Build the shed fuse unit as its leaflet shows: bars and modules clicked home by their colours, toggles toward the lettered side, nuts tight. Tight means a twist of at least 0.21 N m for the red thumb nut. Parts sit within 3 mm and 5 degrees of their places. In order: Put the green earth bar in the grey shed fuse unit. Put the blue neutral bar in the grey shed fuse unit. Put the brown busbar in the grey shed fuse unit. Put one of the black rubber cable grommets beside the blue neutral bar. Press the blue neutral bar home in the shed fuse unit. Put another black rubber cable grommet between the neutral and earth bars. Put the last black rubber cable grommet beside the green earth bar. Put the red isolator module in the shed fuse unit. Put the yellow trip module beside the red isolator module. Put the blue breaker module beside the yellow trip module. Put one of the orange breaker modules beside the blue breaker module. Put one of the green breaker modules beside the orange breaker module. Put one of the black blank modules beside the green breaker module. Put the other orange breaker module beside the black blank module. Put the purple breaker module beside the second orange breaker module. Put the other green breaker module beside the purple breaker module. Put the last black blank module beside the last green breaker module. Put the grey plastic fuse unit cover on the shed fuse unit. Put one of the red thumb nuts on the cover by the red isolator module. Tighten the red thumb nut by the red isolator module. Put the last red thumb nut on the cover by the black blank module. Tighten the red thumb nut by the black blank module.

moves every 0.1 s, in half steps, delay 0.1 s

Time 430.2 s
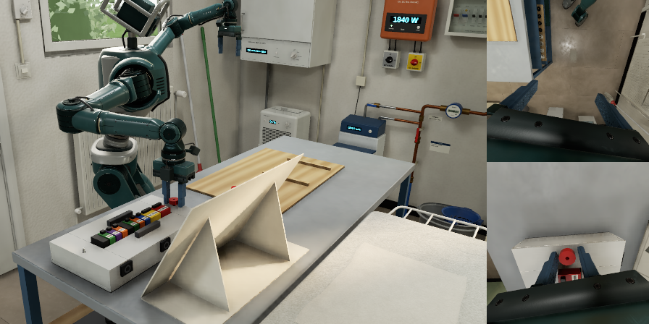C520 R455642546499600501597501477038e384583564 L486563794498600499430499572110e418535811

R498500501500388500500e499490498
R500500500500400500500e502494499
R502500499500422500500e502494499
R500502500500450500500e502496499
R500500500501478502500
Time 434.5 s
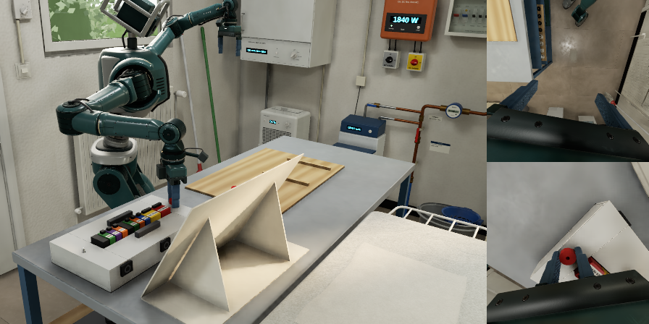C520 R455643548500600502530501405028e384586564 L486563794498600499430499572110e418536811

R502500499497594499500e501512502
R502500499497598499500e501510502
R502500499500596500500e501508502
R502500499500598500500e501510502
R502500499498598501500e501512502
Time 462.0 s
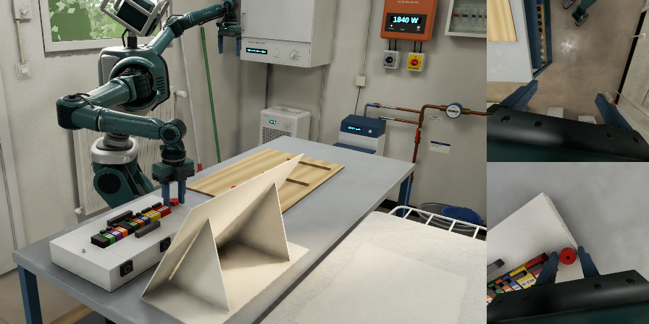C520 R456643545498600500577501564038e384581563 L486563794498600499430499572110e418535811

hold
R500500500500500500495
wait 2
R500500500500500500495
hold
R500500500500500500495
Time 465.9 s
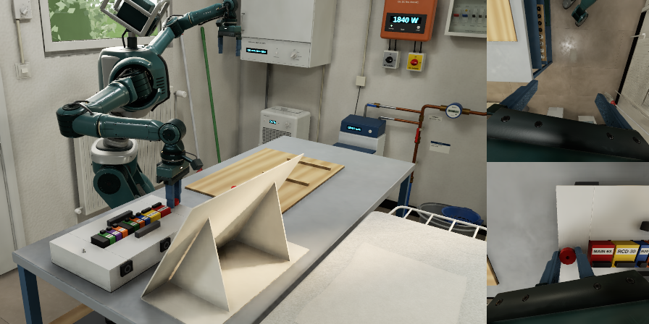C520 R456643548501600500449501414028e384588564 L486563794498600499430499572110e418535811

R501500497500594500500e501510502
R501500497498578501500e501508502
R501500497497556499500e500506500
R501500497497532499500e500504500
hold
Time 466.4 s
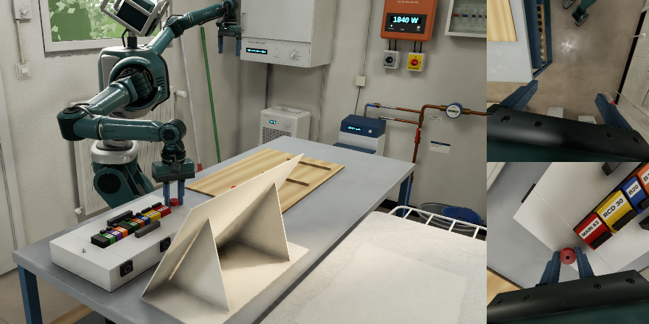C520 R457643548501600499407501464028e384590565 L486563794498600499430499571110e418536811

R501500497500502500500
hold
hold
R501500497500518500500
R501500497500540500500
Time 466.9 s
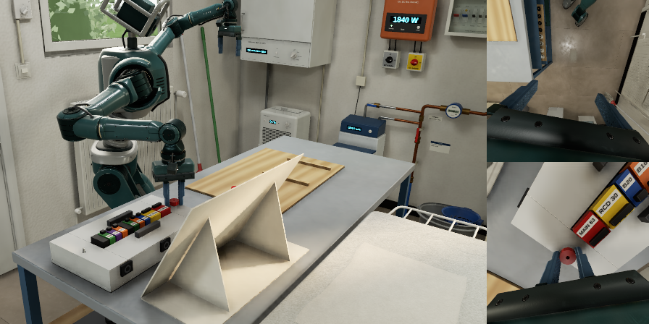C520 R457643548501600499404501471028e384590565 L486563794498600499430499572110e418536811

R501500497498566501500e501508502
R501500497498586501500e501514504
R501500497500596500500e501514504
R501500497500596500500e501512502
R501500497498596501500e503514501
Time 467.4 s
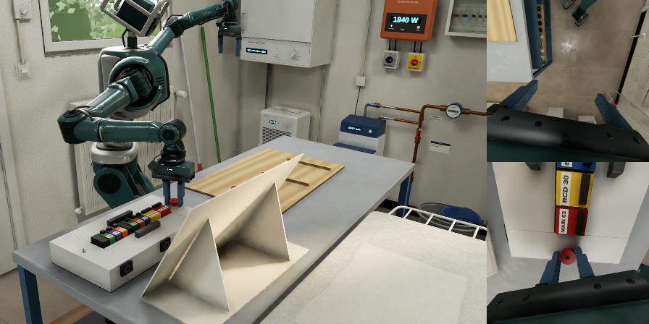C520 R458643547500600499409501542028e384592565 L486563794498600499430499571110e418535811

R501500497498598501500e503516503
R502500499500598500500e501514504
R503500501499594498500e501514504
R502500499500578500500e501512504
R502500499500558500500e501510504
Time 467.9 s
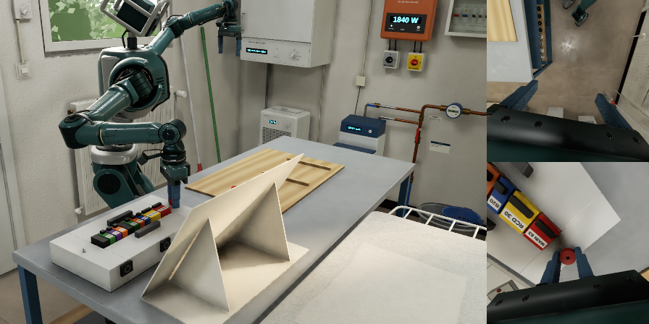C520 R457643546499600499469501595028e385596566 L486563794498600499430499572110e418536811

R500500500500534500495
hold
hold
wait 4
R499500498500506500500
R500500500500512500500
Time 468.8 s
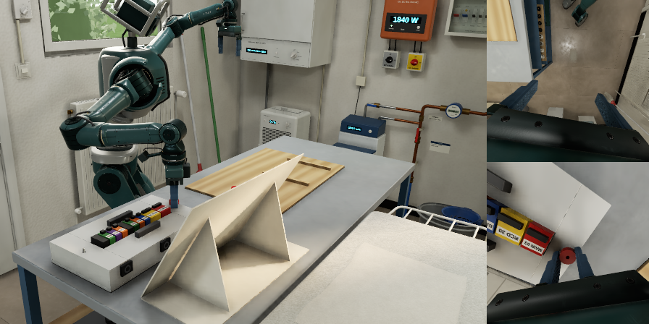C520 R457643546499600499483501599028e385597566 L486563794498600499430499571110e418535811

R500500500500516500500
R500500500500516500500
R500500500500516500500
R500500500500516500500
R499500498500512500500
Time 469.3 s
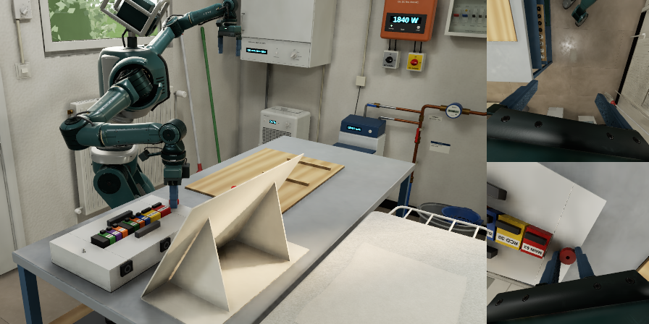C520 R457643545498600499495501600028e385597567 L486563794498600499430499572110e418535811

hold
hold
hold
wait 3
R500500500500500500514
R500500500500500500508
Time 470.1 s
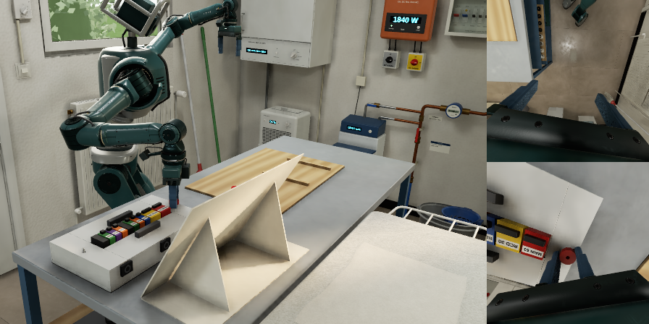C520 R457643545498600499499501600028e385597567 L486563794498600499430499572110e418535811

hold
R500500500
hold
hold
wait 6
R500500500500482500500
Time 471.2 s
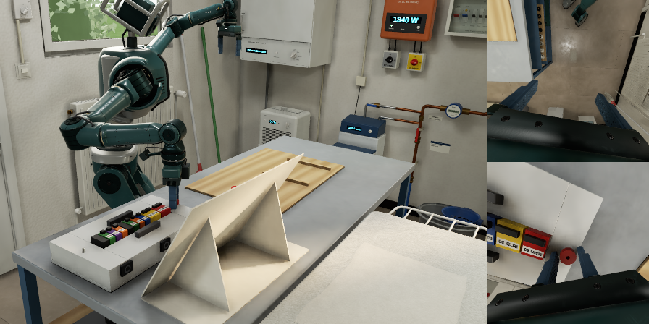C520 R457643545498600499499501600036e385597567 L486563794498600499430499571110e418535811

R500500500500462500500e499498498
R500500500500438500500e499496498
R500500500500422500500e497492499
R500500500500414500500e497486497
R500500500500412500500e497486497
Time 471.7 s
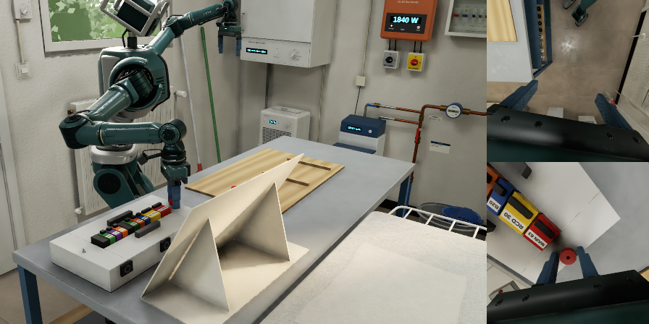C520 R458643546499600499446501584036e384595566 L486563794498600499430499572110e418535811

R500500500500410500500e499486496
R502500499500414500500e499488496
R500500500500430500500e499490498
R500500500500448500500e497494499
R500500500500472500500
